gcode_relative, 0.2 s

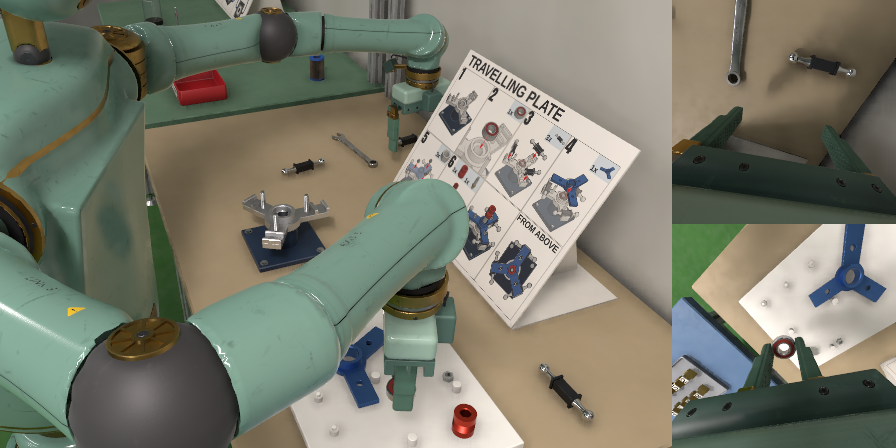R 491 -207 112, 0 0 -100, 5 100 0, 31. L 583 517 45, 0 0 -100, 86 50 0, 110. Base. Camera 422 -686 640, 0 83 -56, 100 1 0

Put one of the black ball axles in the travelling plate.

T1 G91 G1 X0.0 Y0.0 Z0.0 A0.0 B0.0 C0.0 S26.3
M100 (base) -5.6 24.1 0.0
